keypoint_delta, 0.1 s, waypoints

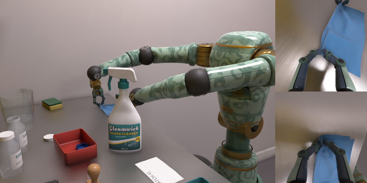R -184 391 1102, 3 96 29, 78 -21 59, 0, tips 0 -4 97, 0 7 97. L -97 392 951, -56 67 49, 66 0 75, 0, tips 0 7 98, 0 -4 98. Camera 405, 0 28 96, 100 1 0

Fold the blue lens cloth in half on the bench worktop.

R499500500495500498503499503t500500498i500494496 L498500500497500497503500504t500492494i500510493
